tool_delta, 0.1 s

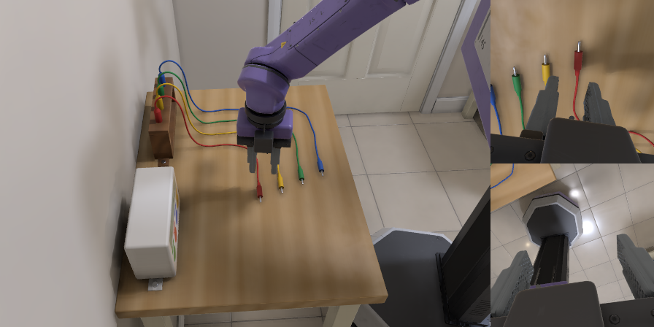R 258 322 936, 0 100 0, 17 0 99, 94. L 33 620 560, 1 100 0, -100 1 9, 30. Base. Camera 693, 0 74 67, 100 0 0

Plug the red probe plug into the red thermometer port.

R500500500 L505503538499499486500 B500500500
